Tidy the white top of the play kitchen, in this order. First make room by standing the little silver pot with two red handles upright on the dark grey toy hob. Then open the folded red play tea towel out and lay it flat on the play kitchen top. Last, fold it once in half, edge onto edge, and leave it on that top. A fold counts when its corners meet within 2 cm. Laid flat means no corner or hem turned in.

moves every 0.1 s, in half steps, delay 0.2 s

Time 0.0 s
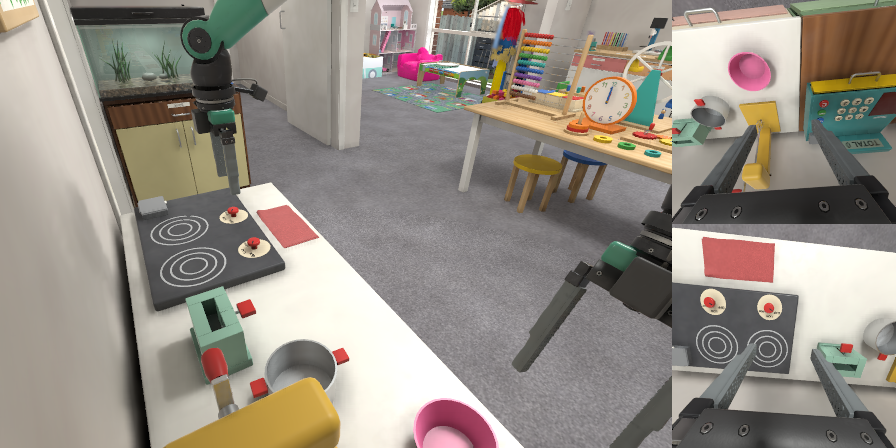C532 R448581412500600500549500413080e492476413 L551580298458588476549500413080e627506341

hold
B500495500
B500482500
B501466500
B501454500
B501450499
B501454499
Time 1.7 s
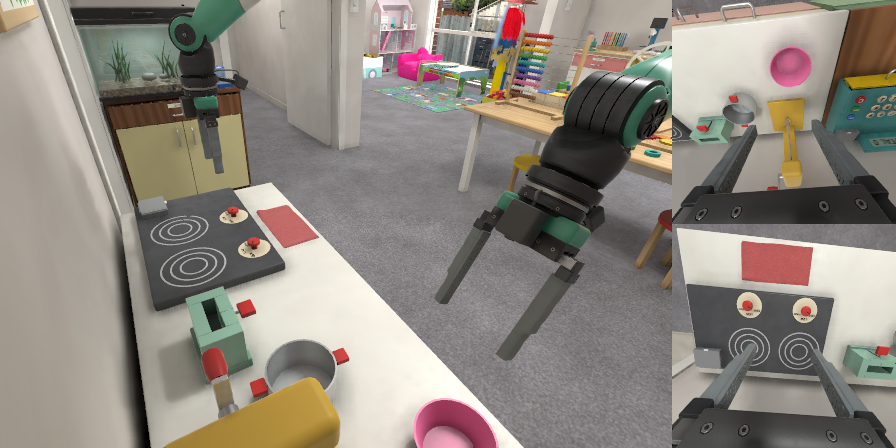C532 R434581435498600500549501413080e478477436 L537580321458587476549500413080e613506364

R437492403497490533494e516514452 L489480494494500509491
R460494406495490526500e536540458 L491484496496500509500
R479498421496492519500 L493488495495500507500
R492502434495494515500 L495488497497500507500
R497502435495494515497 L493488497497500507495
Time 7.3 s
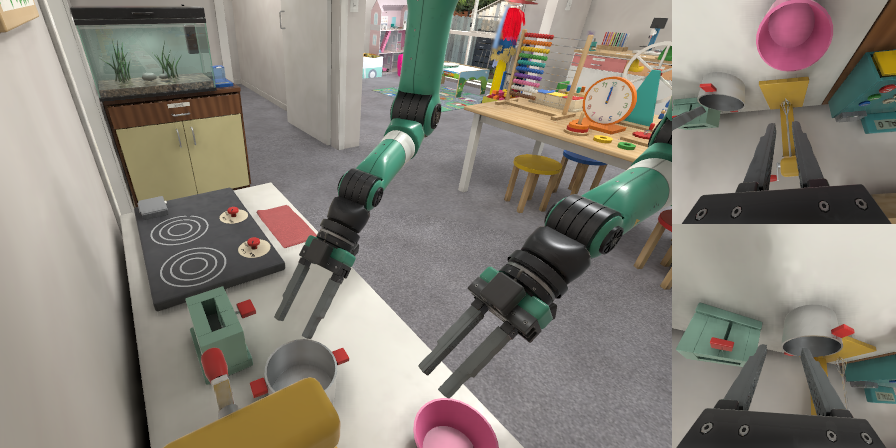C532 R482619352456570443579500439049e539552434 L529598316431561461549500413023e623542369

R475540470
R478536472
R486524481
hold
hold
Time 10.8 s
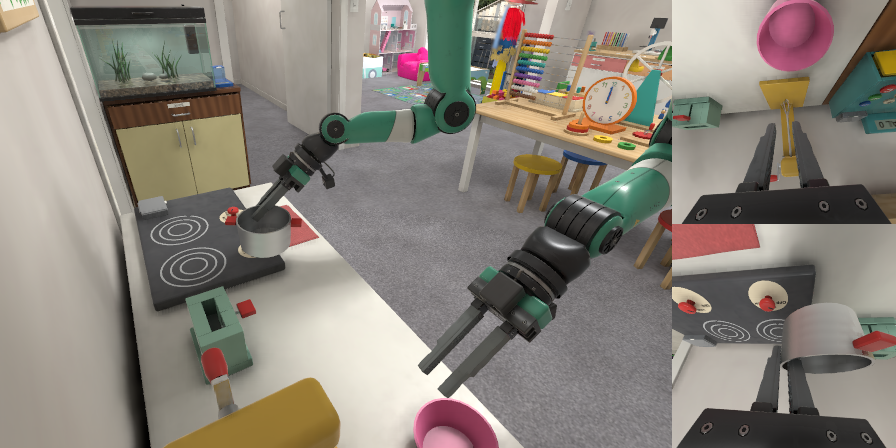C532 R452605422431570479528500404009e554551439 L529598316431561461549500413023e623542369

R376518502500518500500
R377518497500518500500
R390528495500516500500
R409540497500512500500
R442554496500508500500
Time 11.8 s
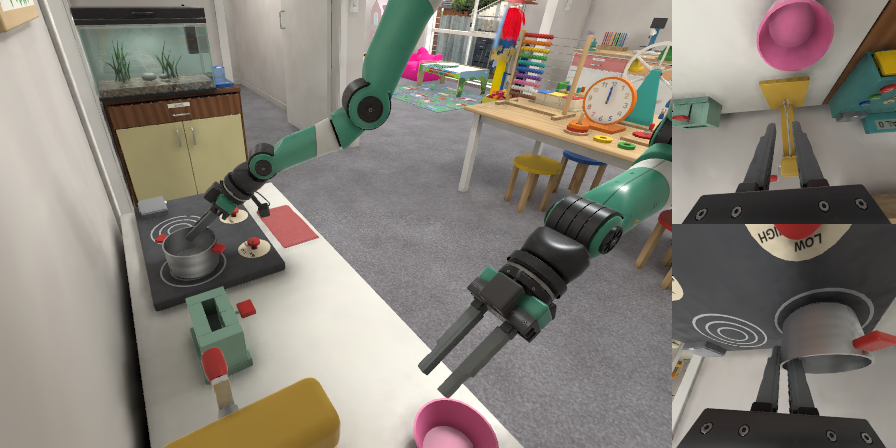C532 R417621423428569492511500401009e514547435 L529598316431561461549500413023e623542369

R502508502
hold
hold
R502506502502500502525
hold
hold
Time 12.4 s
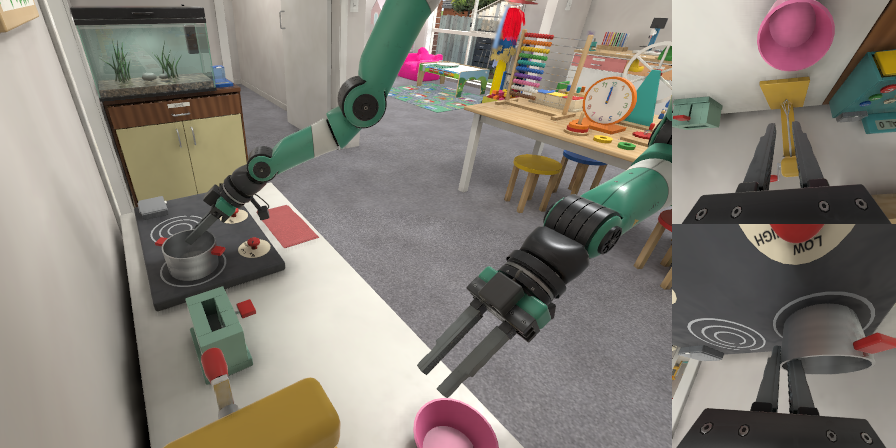C532 R417622423429570491511498401009e513546435 L529598316431561461549500413023e623542369

hold
hold
hold
R509488502 L497504505500502500500
R523462503 L491512516502504498500
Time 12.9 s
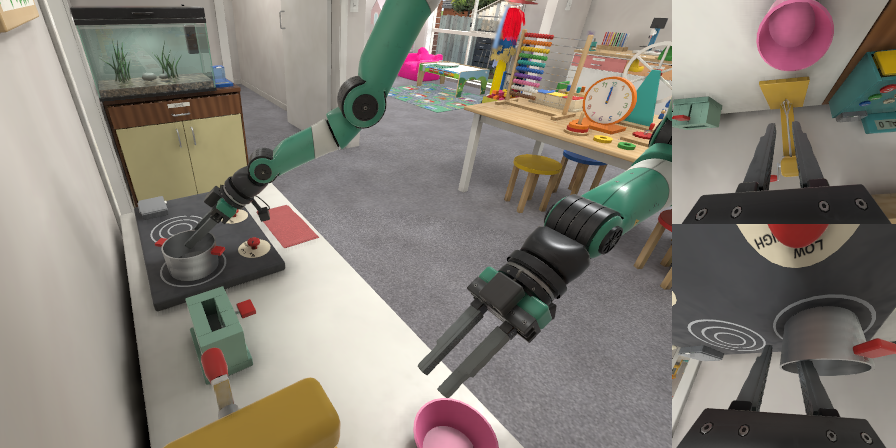C532 R417622423428569491511499401034e513546435 L529598316431561461549500413023e623543369

R545440499 L485520528501506496500
R567436488500494500503 L483522534503506495500
R584448470500488502500 L483522536503506495500
R596468451499480504500 L483524536503506493500
R603484437499476506500 L483524536501506494500
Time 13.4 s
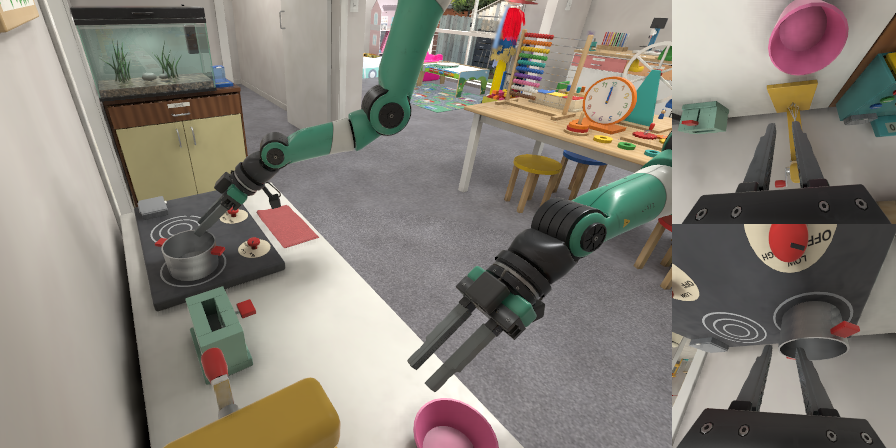C532 R428611422429569490514500401034e530551436 L526602322431563464546500411023e624544362

R608492430499474506500 L481524537503506493500
R609494428499474506500 L482526539503508495500
R611498427497472505500 L482526539503508495500
R611502425497472503497 L484526538503508495500
R611508423498472500500 L483524536503506495500
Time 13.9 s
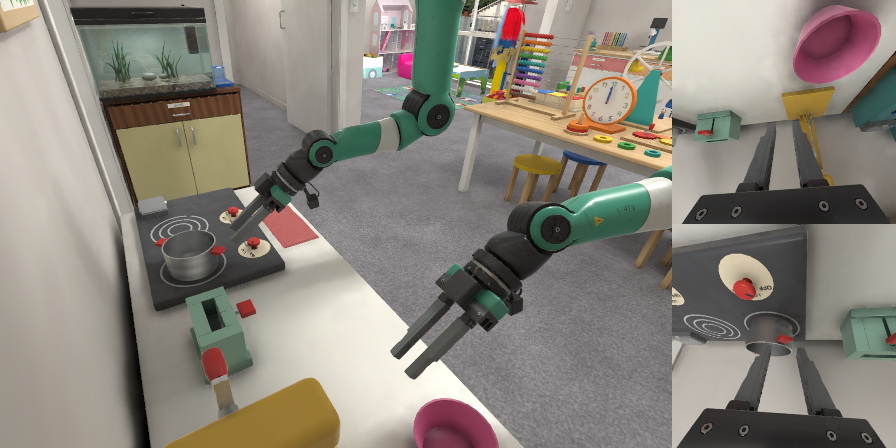C532 R452609407429566477532501405037e551551442 L522607330432566469541499409023e621546353

R608514422502472498495 L481524537503506493500
R608520420503470495500 L481524537503506493500
R606524420503470493497 L481524537503508493500
R608528420502470491500 L483524536503508495500
R608530420504472491496 L483524536503508495500
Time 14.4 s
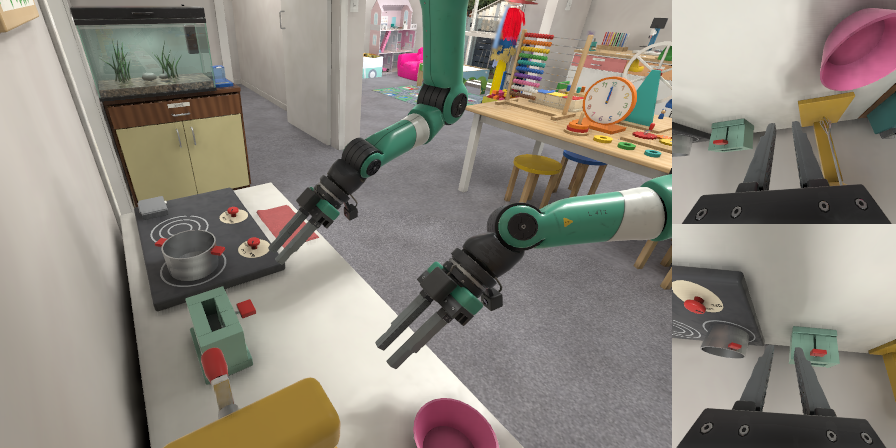C532 R476612390436568463551501414027e557549453 L518613338434570473537499407023e615548348

R607530418504472491500 L483524536503506495500
R591526430503476493500 L484520532503506495500
R558516457501484496500
L498506509
hold
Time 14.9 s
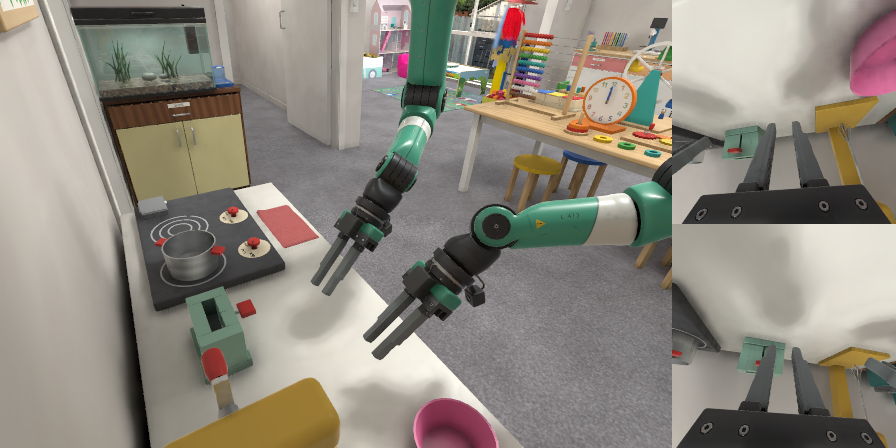C532 R496617375447572455565501424023e548550456 L514617345435572477533500405023e609549347

R502502498500498498500
hold
hold
hold
hold
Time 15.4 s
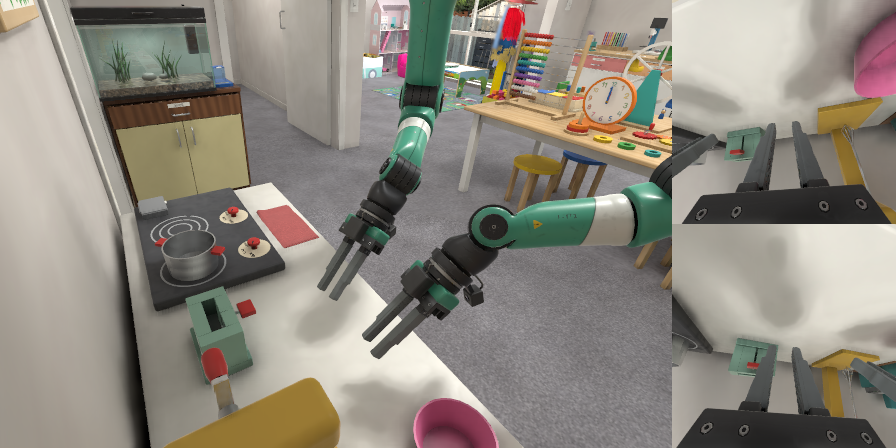C532 R497618375448572454566500425023e548550456 L514617345435572478532500405023e609549347

hold
B499497500
B497489500
B494480500
B491471500
B488463500
B486455500
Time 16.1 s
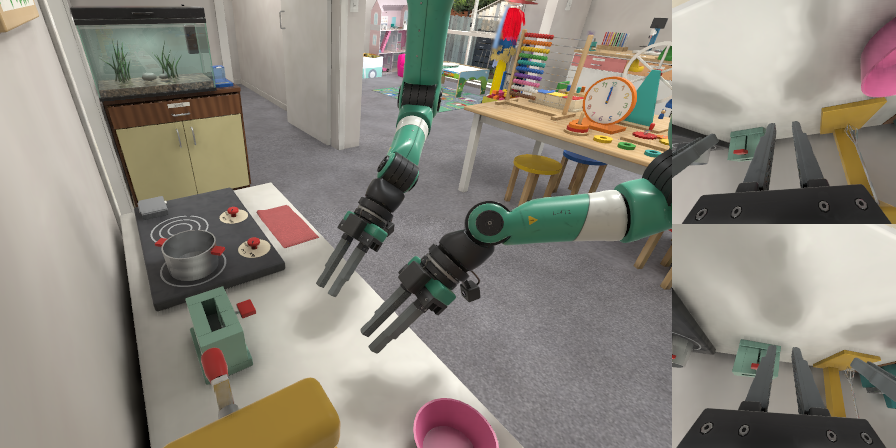C532 R495618380448572454566501425023e546550464 L513617351435572478532500405023e608549354

B485449500
B483443501
B481439501
B480435500
B480433500
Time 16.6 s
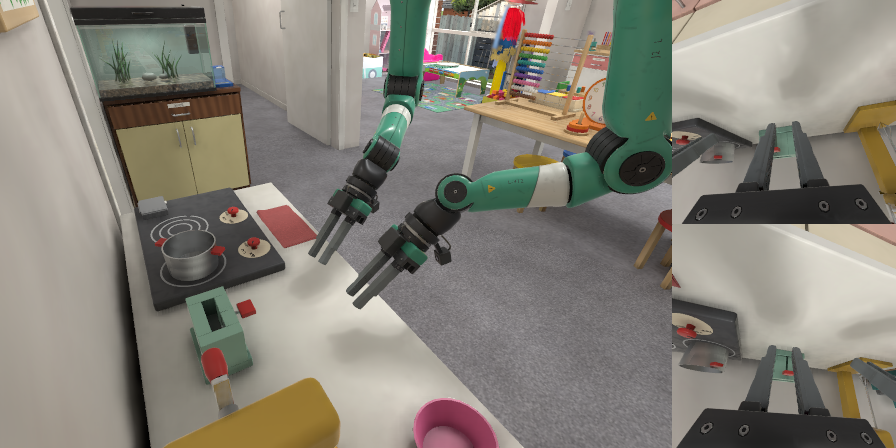C532 R490618407448572454567500425023e540550492 L507617377435572478532500405023e602549383

B480432500
B479432501
B479433501
B480435500
B482439500
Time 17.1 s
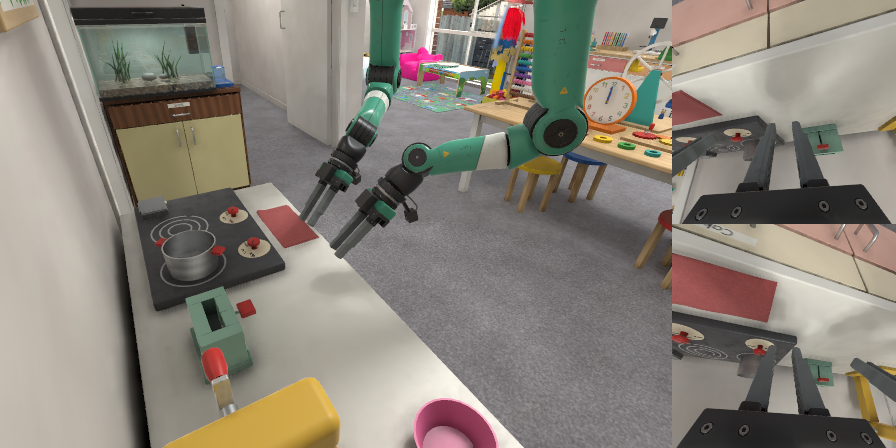C532 R481618444448572454567501425023e531550529 L499617414435572477533500405023e593549420

B483444500
B485449500
B486456500
B489463500
B491471500
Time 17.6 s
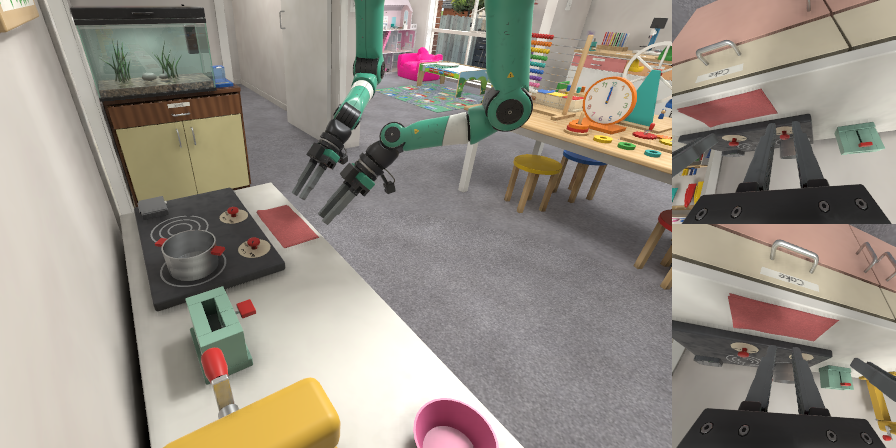C532 R474618475448572454567501425023e525550558 L492617445435572477533500405023e587549449

B494479500
B496488501
hold
R502500498
hold
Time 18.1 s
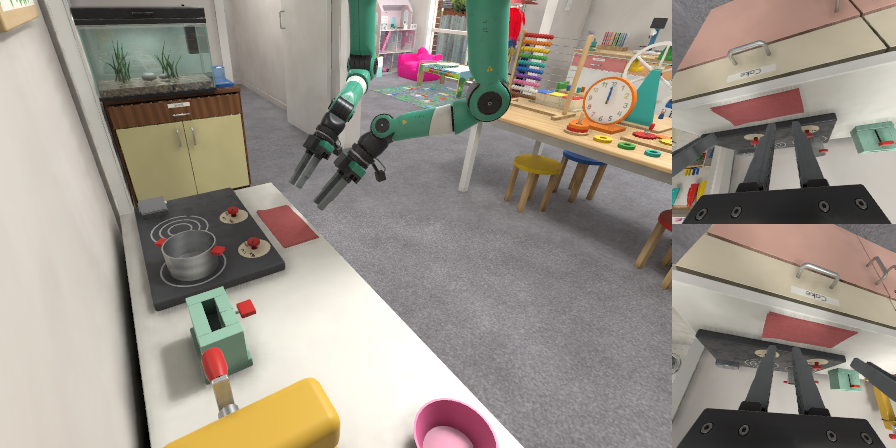C532 R472618487448572454567500426023e522550568 L489617458435572477533500406023e585549459

hold
hold
hold
R485528495507500494500 L485528495502500491500
R471554490512500487500 L471554490505500485500
